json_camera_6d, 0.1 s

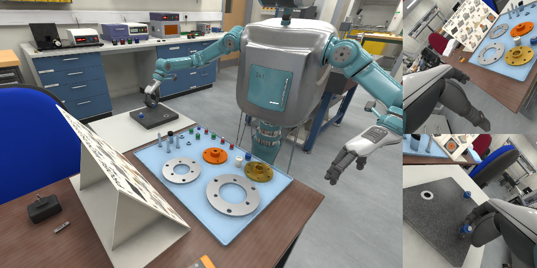R -268 -161 1125, -3 85 53, -67 38 -64, 17, tips 16 29 124, 24 60 126, 7 62 125. L 385 101 539, -3 84 54, 92 -19 34, 96, tips 15 12 123, 21 -106 124, 4 -106 125. Base. Camera 514, 3 -85 -53
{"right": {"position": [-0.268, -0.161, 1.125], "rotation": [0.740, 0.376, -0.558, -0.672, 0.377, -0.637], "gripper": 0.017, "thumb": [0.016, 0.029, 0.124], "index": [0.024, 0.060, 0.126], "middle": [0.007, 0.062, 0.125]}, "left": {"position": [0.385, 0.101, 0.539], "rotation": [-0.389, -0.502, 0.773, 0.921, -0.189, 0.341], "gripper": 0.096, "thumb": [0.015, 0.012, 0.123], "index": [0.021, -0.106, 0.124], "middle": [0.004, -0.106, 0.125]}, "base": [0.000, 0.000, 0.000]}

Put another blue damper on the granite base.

{"right": {"position": [-0.268, -0.161, 1.126], "rotation": [0.740, 0.376, -0.558, -0.672, 0.377, -0.637], "gripper": 0.021, "thumb": [0.015, 0.026, 0.125], "index": [0.024, 0.062, 0.126], "middle": [0.007, 0.064, 0.125]}, "left": {"position": [0.385, 0.101, 0.539], "rotation": [-0.389, -0.502, 0.773, 0.921, -0.189, 0.341], "gripper": 0.096, "thumb": [0.015, 0.012, 0.123], "index": [0.021, -0.106, 0.124], "middle": [0.004, -0.106, 0.125]}, "base": [0.000, 0.000, 0.000]}
